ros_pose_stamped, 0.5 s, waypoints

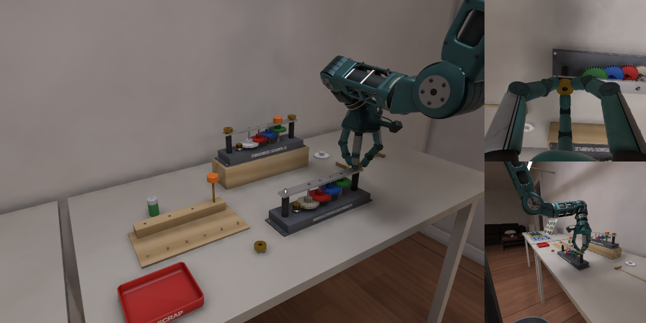R 412 -58 908, -1 0 -100, 37 93 0, 20, tips 0 -19 152, 16 9 151, -16 9 152. Base. Camera -151 546 1257, 83 -39 -40, -44 -90 -3
pose: {position: {x: 0.4121, y: -0.0579, z: 0.9076}, orientation: {x: -0.190, y: -0.982, z: 0.001, w: 0.003}}
gripper: {position: 0.0204}
thumb: {thumb_x: 0.0000, thumb_y: -0.0187, thumb_z: 0.1517}
index: {index_x: 0.0158, index_y: 0.0091, index_z: 0.1511}
middle: {middle_x: -0.0160, middle_y: 0.0092, middle_z: 0.1516}
base: {forward: 0.0000, left: 0.0000, turn_left: 0.000}

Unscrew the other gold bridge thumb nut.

pose: {position: {x: 0.4108, y: -0.0580, z: 0.9080}, orientation: {x: 0.051, y: -0.999, z: 0.001, w: 0.001}}
gripper: {position: 0.0055}
thumb: {thumb_x: 0.0000, thumb_y: 0.0052, thumb_z: 0.1387}
index: {index_x: -0.0113, index_y: -0.0069, index_z: 0.1321}
middle: {middle_x: 0.0130, middle_y: -0.0078, middle_z: 0.1306}
